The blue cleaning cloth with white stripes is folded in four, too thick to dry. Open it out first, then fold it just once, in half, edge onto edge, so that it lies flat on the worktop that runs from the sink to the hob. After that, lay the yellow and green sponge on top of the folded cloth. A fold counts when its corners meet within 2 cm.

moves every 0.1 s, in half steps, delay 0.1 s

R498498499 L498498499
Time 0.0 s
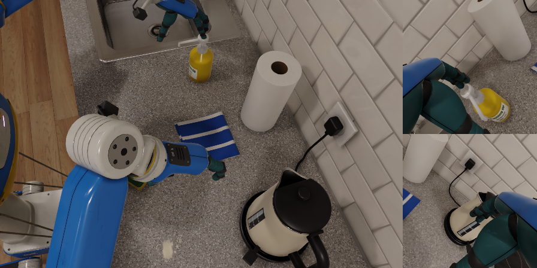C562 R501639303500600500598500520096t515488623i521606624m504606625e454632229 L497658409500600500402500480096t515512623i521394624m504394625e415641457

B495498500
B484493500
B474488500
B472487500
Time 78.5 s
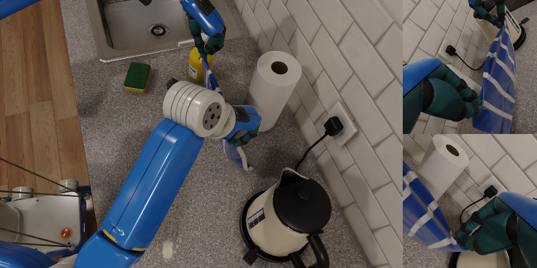C562 R523652328501600500592499538000t515543625i526549625m502550626e460633251 L507646382501600500415501552000t514460625i521450626m507450626e422631435

R420572475 L410582480499514502500
R416584474 L406598479499518502500
R418590474 L405604477499522502500
R417594476 L405608477499526502500
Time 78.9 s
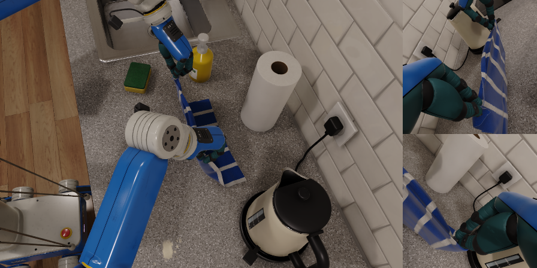C562 R510666324501600500592499538000t515543625i526549625m502550626e457639241 L492661378501600500420501560000t514460625i521450626m507450626e415639442

R417596476e469552453 L407610477499528502500
R419598477 L411614478499528502500e444552531
R422600475 L412616479501528502500
R431586480 L420600481502526501500
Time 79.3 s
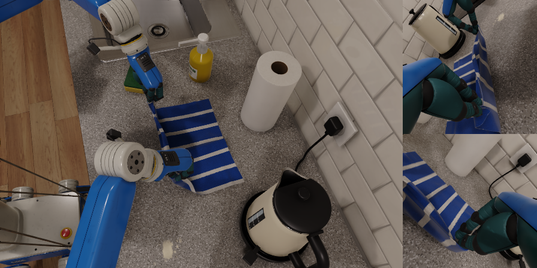C562 R494685320501600500592500538000t515543625i526549625m502550626e451648231 L475683374501600500432501574000t514460625i521450626m507450626e404650449

R442570483 L432580484499526502500
R452554485 L445558488499524502500m498511494
R462540488 L455544490499520502500
R472528490 L465530493500514500500
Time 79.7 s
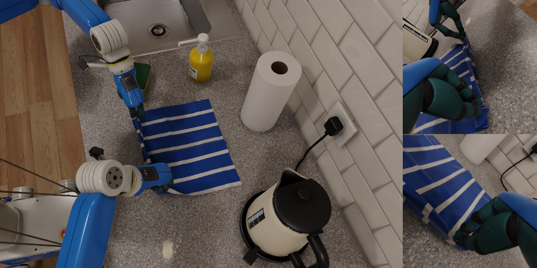C562 R484698317500600500592500538000t515543625i526549625m502550626e445655225 L464698371500600500445500584000t514460625i521450626m504450626e397657452

R479518494 L472518495500510500500
R486508496 L483508495m503509495
hold
hold
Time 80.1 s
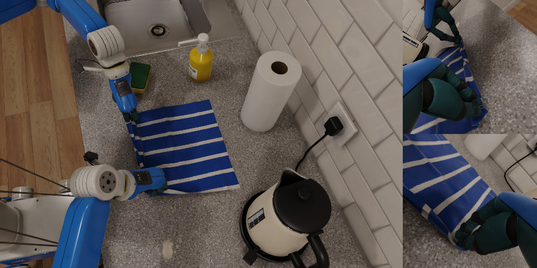C562 R481702316500600500592500538000t515543625i526549625m502550626e443657224 L460702370501600500450501587000t514460625i521450626m503451626e394659452

hold
hold
hold
L496498501
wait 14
Rt503523490i494487494m502493496 Lt504475489i498516492m501508495
Rt501509495i495496497m502502498 Lt503489495i499504498m501498498
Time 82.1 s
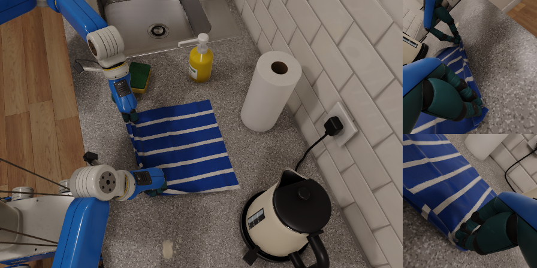C562 R481702316500600500592500538000t515543625i526549625m502550626e443657224 L460702370500600500450500587000t514459625i521450626m503451626e394659452

Rt500490499i495512500m501514500 Lt502508499i500488500m501486500
Rt500481500i496519500m501517500 Lt502517499i500482500m501483500
Rt500478501i498517500m501514500 Lt502520500i500482500m501486499
R498498499t500486501i498512500m500510500 Lt500513501i500488500m500490500
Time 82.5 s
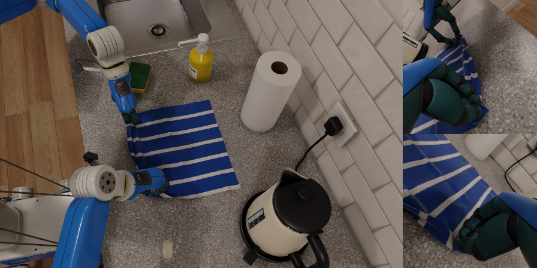C562 R481702316500600500592500538018t515531624i522563625m504564625e443657224 L460702370500600500450500587018t515469624i521436626m504436625e394659453

Rt500495500i499505500m500505500 Lt500505500i500496499m500495500
hold
hold
hold
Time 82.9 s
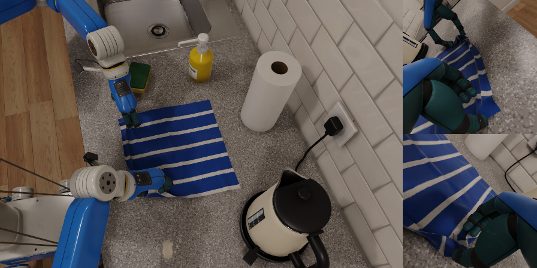C562 R481702316500600500592500538034t515522624i521571625m504571625e443657224 L460702370500600500450500587033t516477624i521430625m504429625e394659453

hold
R497498497 L496498499
R494498492 L492498500
R488498484 L485498500
R481498476 L479498501
R477498471 L475498500
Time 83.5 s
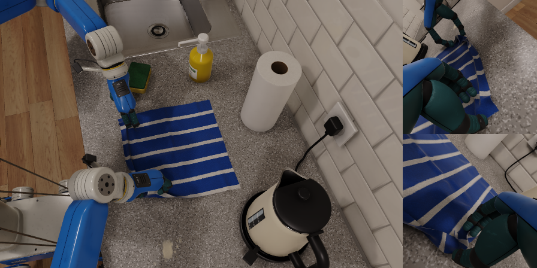C562 R479702314500600500592500538034t515522624i521571625m504571625e441656221 L458702370500600500450500587033t516477624i521430625m504429625e393659453

R475498469499498502500 L475498502
R479498470 L477498502
R482496475 L481496503
R484492481499500502500 L485492502500498500500
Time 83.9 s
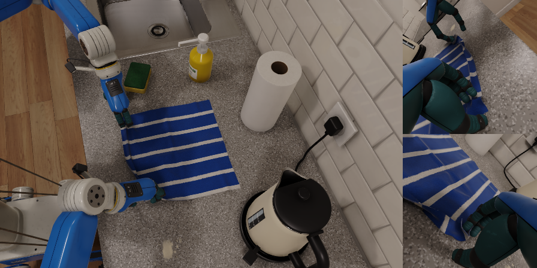C562 R475702308499600499592501539034t515522624i521571625m504571625e436653215 L454702370500600500450500587033t516477624i521430625m504429625e389658455

R488484484499500504500 L489484503500494500500
R491476487 L491478502500490500500
R492472490 L493472502500488500500
R494472492499500502500 L494470500500486500500
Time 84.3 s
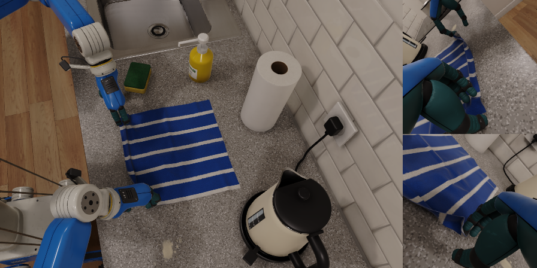C562 R473700305498600499592502539034t515522624i521571625m504571625e435650213 L452700371500600500447500585033t516477624i521430625m504429625e388657456

R497472495499498504500 L498472501499480502500
R502476501 L504476501499470502500
R507478506498500501500 L513480499501458502500
R511480513498500501500 L519480499501446502500
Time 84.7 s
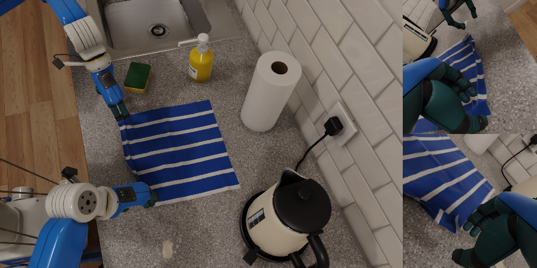C562 R473695304496600499592504540034t515522624i521571625m504571625e435647213 L452695371500600500435500576033t516477624i521430625m504429625e388654456

R515480514 L527480499503438505500
R516480517499500502500 L531480500503432505500
R518480517499500502500 L532480498503430505500
R518484517 L529482499503434503500
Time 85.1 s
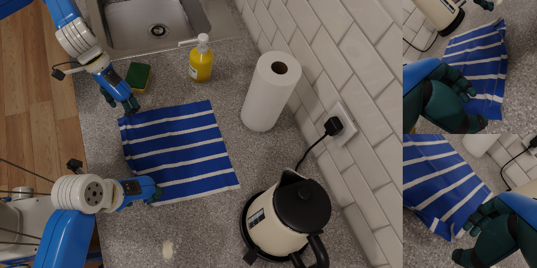C562 R476691308495600497592506540034t515522624i521571625m504571625e440646217 L458691371496600501408496538033t516477624i521430625m504429625e398655452

R515488514 L525486498501444502500
R510490511500500500500 L519490499501458502500
R504492507 L510492501501472502500
hold
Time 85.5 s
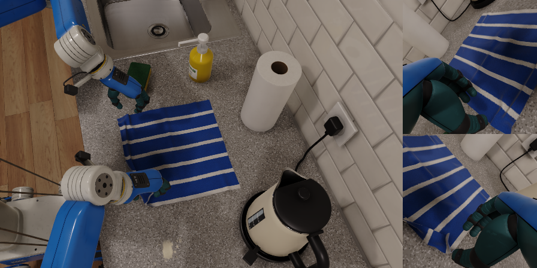C562 R479689310494600497591507540034t515522624i521571625m504571625e442647220 L463689371493600500400493504033t516477624i521430625m504429625e406656446

L498498499
L498498499
hold
hold
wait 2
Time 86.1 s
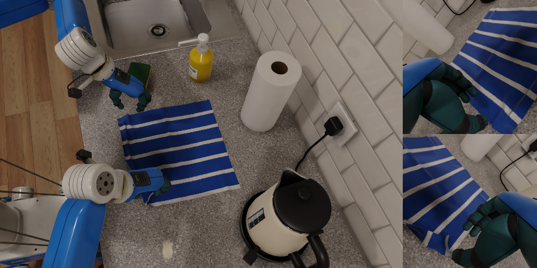C562 R480689311494600497591507540034t515522624i521571625m504571625e442647220 L463689371493600500400493501033t516477624i521430625m504429625e407656446

R498498501
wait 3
R499498502499498502500t500495500i500505500m500505500 L508500492500502500500
R499500504499498504500 L523502483499508502500
R502504507497496505500t500496500 L545504471501514504500
R504508507496496507500i500501500 L563506459503520505500
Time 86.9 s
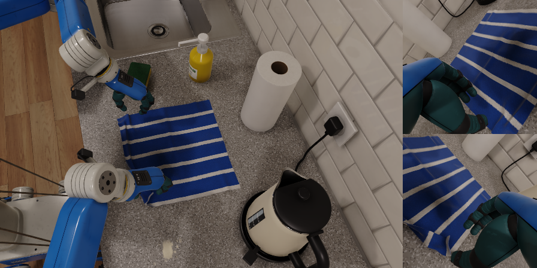C562 R480690311492600496591509541043t515518624i521576625m504575625e443647221 L468689368491600501401491506033t516477624i521430625m504429625e410657443

R506510510496494507500 L580510447502526507500
R506512510496494509500 L591514439502530507500
R506512510496494509500 L593514436500532506500
R506514510496494509500 L596516434500532506500
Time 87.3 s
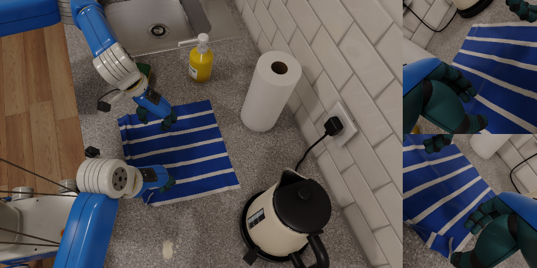C562 R481692313487599493588515544043t515518624i521576625m504576625e445648224 L483692358487599504403486522033t516477624i521430625m504429625e420657434

R504514509496494509500 L591516439502530507500
R504516509496496507500 L586516442502528507500
R500514506 L568516454501522504500
R499514504499498502500 L550518466499516502500
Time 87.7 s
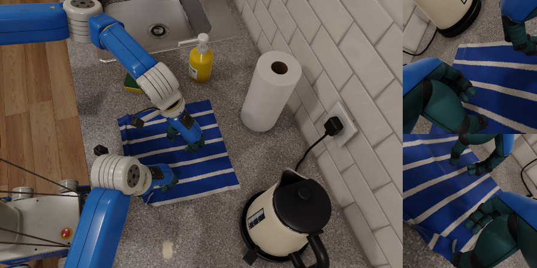C562 R482696314481598490586522546043t515518624i521576625m504576625e448650227 L501696346482598509411480541033t516477624i521429625m504429625e432656416

R497514503 L528518480500510500500
R496516501 L512520493
R496518501 L502522499
R496516501 L499524502e498508499
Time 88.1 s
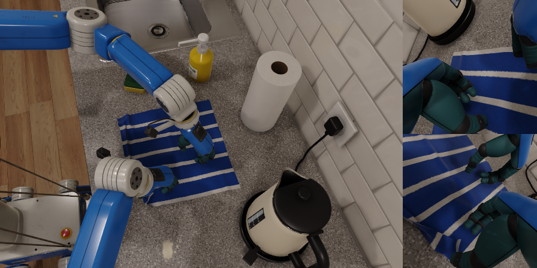C562 R482699314480597489585522547043t515518624i521576625m504576625e448651228 L507700342482598510414479546033t516477624i521429625m504429625e435656407

R496512501 L498518501
R494506498 L498510501
R489502495 Li500500501
R484500492
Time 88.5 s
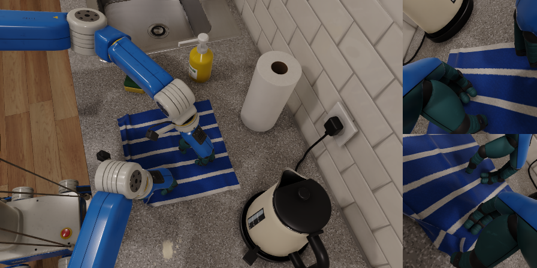C562 R481702314481598489585522547043t515518624i521576625m504576625e447653227 L507704342482598510414480546032t516477624i521430625m504430625e435657407

R480498491 Li500499501
R476498490
R473496487
R471496484 Li500498500
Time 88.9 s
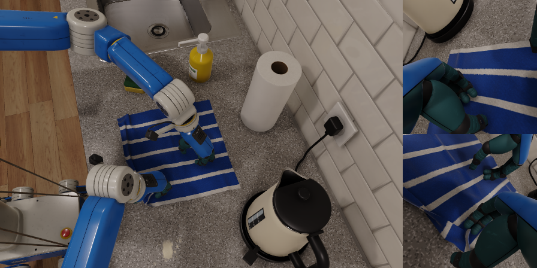C562 R477702311481598489585522547043t515518624i521576625m504576625e444652223 L507704342482598510413480546032t516477624i521431625m504429625e435657407

R473498487
R474498489 Li500497500
R478500490 L497502503i500497501
R480500491
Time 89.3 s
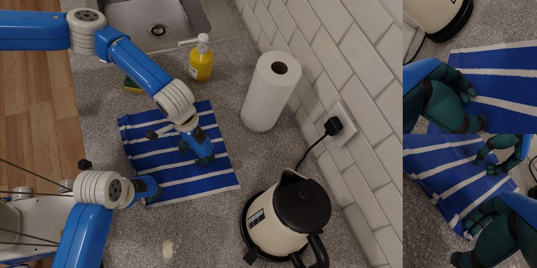C562 R472702309481598490585522547043t515518624i521576625m504576625e442651221 L507704342482598510413480546032t516477624i521430625m504429625e435657407

R482502489
R482500491
R482500491
R480500491 Li500497501
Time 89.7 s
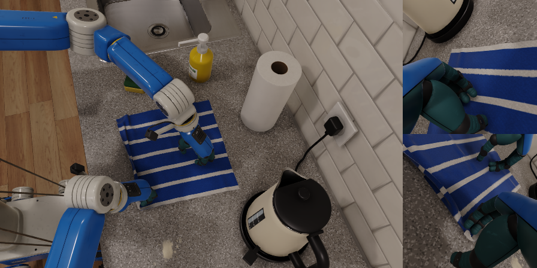C562 R468703306481598490585522547043t515518624i521576625m504576625e439650218 L507703342482598510414480546032t516477624i521430625m504429625e435657407

R480500489
R482500489
R486500492
R489498495 Li501496500
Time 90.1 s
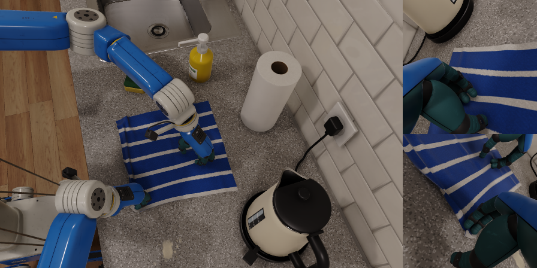C562 R465703304481598490585522547043t515518624i521576625m504576625e437649215 L507703342483598510414480546032t516477624i521430626m504429625e435657407

R492498498
hold
R498490501m500499500 L497498503500498500500
R498480499501502498500 L497492503499492498500i500496501
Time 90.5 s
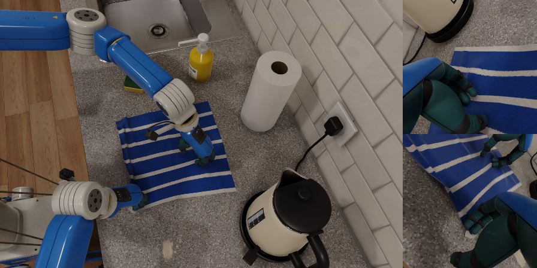C562 R464702304481598490585522547044t515518624i521576625m504576625e437649215 L507703342482598509413480546033t516477624i522429625m504429625e435657407

R498468499501504496500 L497484503499482496500
R499460502502506494500 L495474503498474491500
R506460508504508493500 L492466508499466487500i500502499
R516466510504508491500 L486466521497460487500i500503499
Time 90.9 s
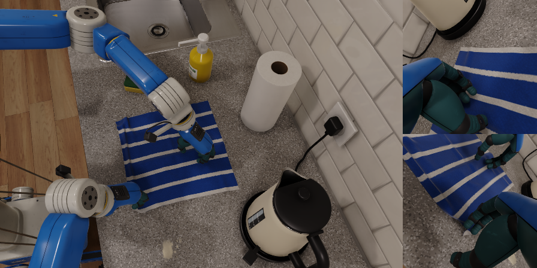C562 R465696304484598492588518544043t515518624i521576625m504576625e437646214 L506700343487599506406485531034t516477624i522427626m504429625e434656410

R531470516505508489500 L472464553498456485500
R543472524505508489500 L457464586498458485500
R547474527504508491500 L444464611497460487500
R547476527503508490500 L439466622497464489500e434492601
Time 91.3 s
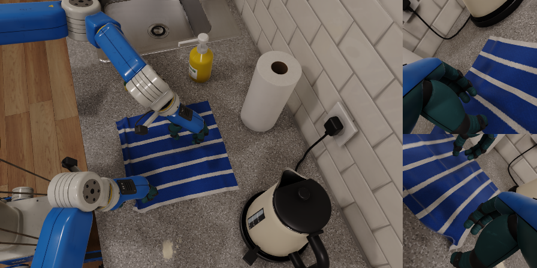C562 R473691308490599496591511540043t515518624i521576625m504576625e440646218 L500693357496600501400496502033t516477624i522429625m504429625e427657424

R536484522 L448472604498474491500
R525488515502504494500 L461478577499482496500
R513494506 L477488539
R504496499
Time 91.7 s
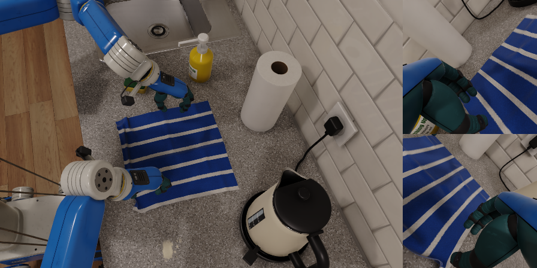C562 R479689311494600497593507537043t515518624i521576625m504576625e443647221 L492689373500600499401500488033t516477624i522429625m504429625e417655437

hold
hold
hold
R491500504499498502500t500505500i500495500m500495500 L483500495499500502500
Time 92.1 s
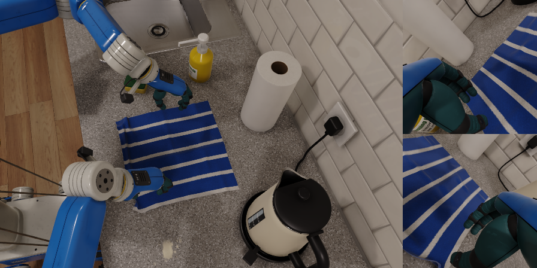C562 R480689311494600497593507537043t515518624i521576625m504576625e443647221 L492689373500600500401500488033t516477624i522429625m504429625e417655437

R484502506499498504500 L464502488499500504500
R475508510497498505500t500501500i500499500m500499500 L438508477500500508500
R466510512496498507500t500506499i500497499m500499499 L417512468499500512500
R459514514495498511500t500502500i500499500m500499500 L401516459498502516500
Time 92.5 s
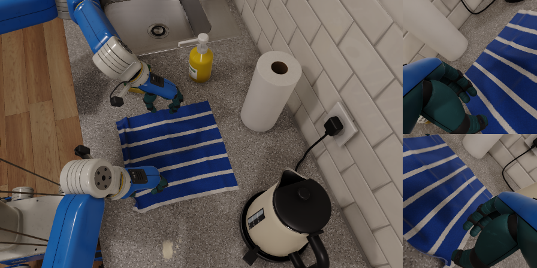C562 R475691312490599496592511538035t515522624i521572625m504572625e444648222 L481691369495600499401495488033t516477624i522429625m504429625e416657438

R455518515495498511500t500506499i500495499m500497499 L390518454497502520500e499514498
R456522517495498511500t501511497i500492498m500495499 L391520457499502520500e502516494
R461522515495498511500t500498501i500501501m500500501 L399520461499502518500e506516487
R468522512497498510500i500504501m500502501 L416522465498502514500
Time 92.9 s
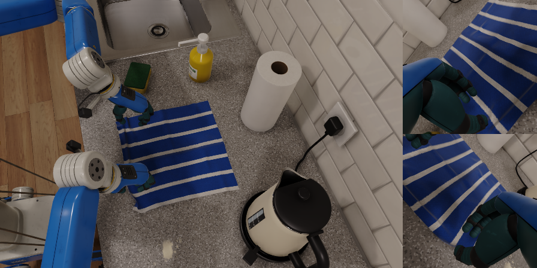C562 R468694315483598493590518539022t516530622i521565624m504568624e446649225 L462694362484599498402484490033t516477624i522429625m504429625e416659437

R475522508498498506500t499493502 L440522476499500510500
R484522504 L466524489
R493524502 L483524495
R498524499 L494524500
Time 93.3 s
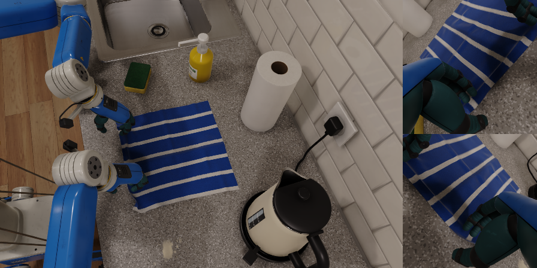C562 R464699316480598491589522539033t515523625i521570625m504571625e447653227 L451699358478598498403478490033t516477624i522429625m504429625e416663435

R499522498 L497520503
R500512494 L497512505
R501504490 L494504509
R501498482 L492500514
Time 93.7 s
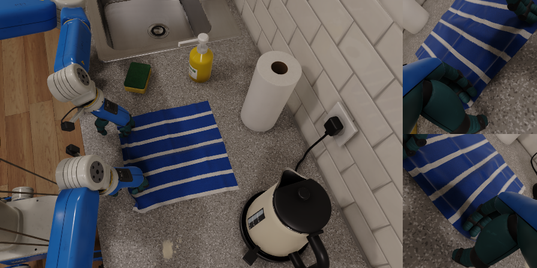C562 R464703315480598491589522539033t515523625i521570625m504571625e446655226 L451703358478598498403478490033t516477624i522429625m504429625e414665436

R501498473 L490500522
R502498468 L489500526
R505498466 L488498528
R505498466 L488498530i499500500
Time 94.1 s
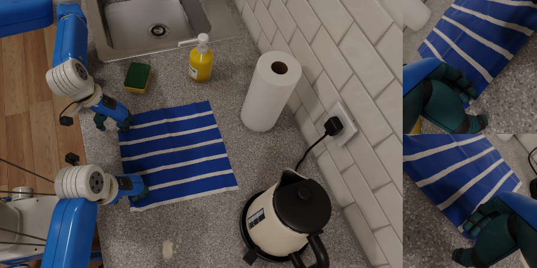C562 R465703310480598491589522539033t515523625i521570625m504571625e443653222 L449703362478598498403478490033t516477624i522429625m504429625e411665439

R502498468 L488500530i499500501
R501498471i500500501 L490500524
R502498478 L493500519
R501500488 L494500513
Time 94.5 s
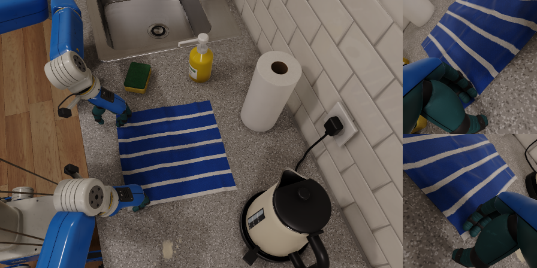C562 R465703304480598491589522539033t515523625i522571626m504571625e437649215 L447703367479598498403479490033t516477624i521430626m504429625e405663445

R500498494i499500500
R499494498 L499494504
R501486498501502498500 L498484501501498498500i499499500
R500470500502504492500 L498470501502496492500
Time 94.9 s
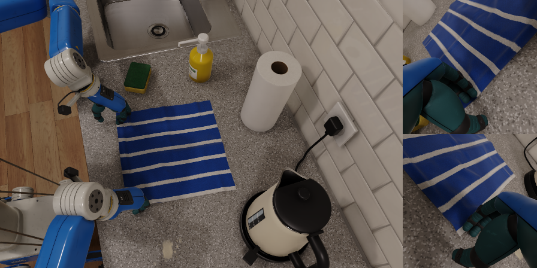C562 R466702303480598492589522539033t515523625i521570626m504571625e436648214 L447702369479598498403479490033t516478624i521430626m504429625e405663445

R502456501503506488500 L501458502501492488500i500500499
R518454509506508485500 L521454506502490484500
R541458519507508481500 L545458510503488480500i501500500
R565462529507508481500 L571462513503488480500e521478491
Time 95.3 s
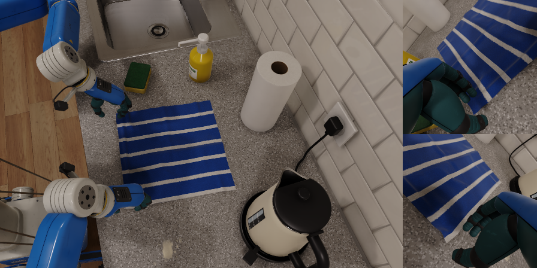C562 R469695304488599495593513536033t515523625i521570626m504571625e436646214 L450695369487599498402487484033t516478624i521430625m504429625e406660445

R577466537507508483500 L585466514505488483500e526478488
R570474533506508487500 L577474514504492486500
R552482524503504490500 L557482511501494490500
R527486513502502494500 L531488506
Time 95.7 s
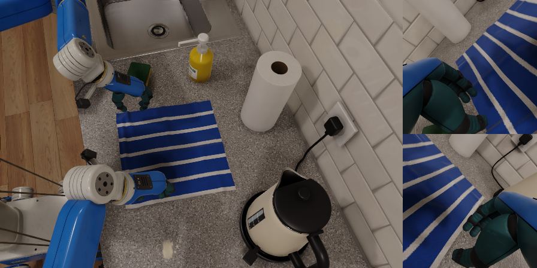C562 R483690310498600500595502531033t515523625i521570626m504571625e442647220 L467690372498600500403498477033t516478624i521429625m504429625e411656443

hold
L498496501501500498500
R496498499501500498500
hold
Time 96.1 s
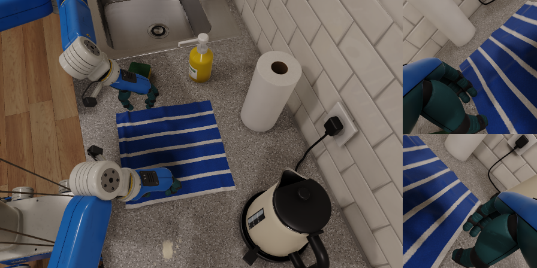C562 R486689311500600500595500531033t515523625i521570626m504571625e444647222 L469689373500600500403500476033t516478624i521429625m504429625e411656442

L498498499
R503500503 L503502503
R513508506500502500500 L515508506
R528518512500504500500 L531518514
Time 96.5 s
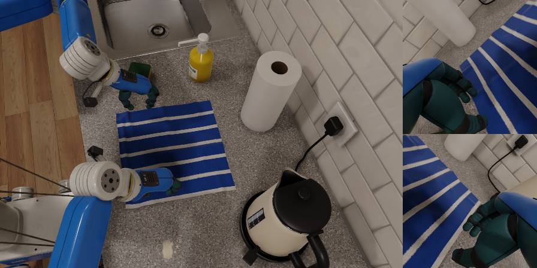C562 R487690312500600500595500530033t515523625i521570626m504571625e444648222 L471690373500600500403500476033t516478624i521429625m504429625e411656442

R543530518501506498500 L546530520
R552536522501508498500 L557538527501502498500
R554542523501508498500 L559542528
R544538520501506498500 L550538523
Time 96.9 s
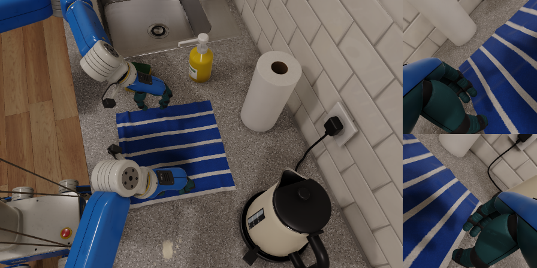C562 R497697315500600500597500525033t515523625i521570626m504571625e448653228 L482697378500600500403500477033t516478624i521429625m504429625e411659442

R530532512501504498500 L533532517
R515524506 L516524508
R504520501 L505520503e498504499
R498514499e497518503 L500514500501500498500
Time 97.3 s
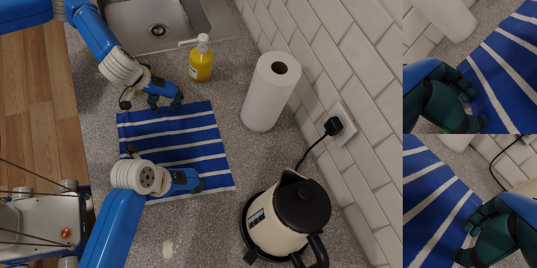C562 R502703317501600500597499524033t515523625i521570626m504571625e449656231 L487703380501600500403501477033t516478624i521429625m504429625e411661441

R498510499e498516506 L498510499
R498506501 L498506499
hold
R498502499
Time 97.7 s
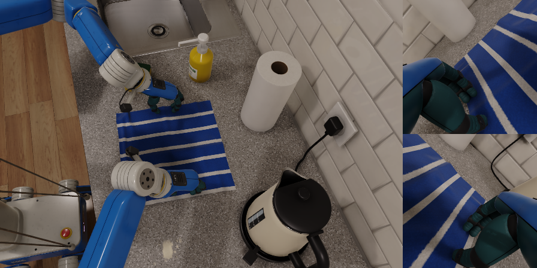C562 R502704317501600500597499524033t514523625i521570626m504571625e449658232 L487705380501600500403501477033t515477624i521429625m504429625e411662441

L498502499t500500501
Rt501500500
Rt501506500i501493500m500495500 Lt500496500i500505500m500505500
Lt500495500
Rm500495500 Lt500495500i500506500m500505500
Rt500505499i500495499m500499500 Lt500498500i500501500m500501500
